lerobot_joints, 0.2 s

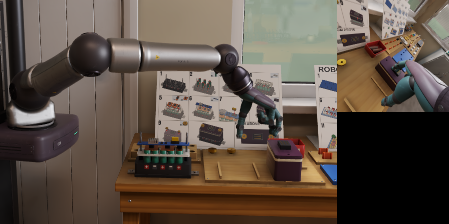R joints 38 68 80 74 -70 50 6, 701 58 116, 0 0 -100, 88 48 -1, 88, tips 15 -5 124, 24 98 125, 7 98 125, -10 40 66, -21 39 59. Torso joints 568. Base. Camera 734 -1326 475, -20 96 -22, 98 20 1
{"j1.pos": 38.2, "j2.pos": 68.3, "j3.pos": 79.9, "j4.pos": 74.2, "j5.pos": -70.1, "j6.pos": 50.2, "j7.pos": 6.2, "grip.pos": 91, "thumb_x.pos": 15.3, "thumb_y.pos": -4.5, "thumb_z.pos": 124.4, "index_x.pos": 24.0, "index_y.pos": 97.7, "index_z.pos": 125.3, "middle_x.pos": 6.6, "middle_y.pos": 98.4, "middle_z.pos": 125.3, "ring_x.pos": -9.7, "ring_y.pos": 40.2, "ring_z.pos": 65.8, "little_x.pos": -20.9, "little_y.pos": 38.8, "little_z.pos": 59.5, "t1.pos": 568.4, "forward.pos": 0.0, "left.pos": 0.0, "turn_left.pos": 0.0}

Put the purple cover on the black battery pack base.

{"j1.pos": 29.1, "j2.pos": 67.8, "j3.pos": 73.5, "j4.pos": 64.6, "j5.pos": -75.0, "j6.pos": 50.1, "j7.pos": 19.7, "grip.pos": 92, "thumb_x.pos": 15.4, "thumb_y.pos": -4.4, "thumb_z.pos": 124.4, "index_x.pos": 24.0, "index_y.pos": 97.9, "index_z.pos": 125.3, "middle_x.pos": 6.6, "middle_y.pos": 98.6, "middle_z.pos": 125.3, "ring_x.pos": -9.8, "ring_y.pos": 40.2, "ring_z.pos": 65.8, "little_x.pos": -21.5, "little_y.pos": 38.9, "little_z.pos": 59.0, "t1.pos": 567.3, "forward.pos": -0.1, "left.pos": 0.0, "turn_left.pos": 0.0}
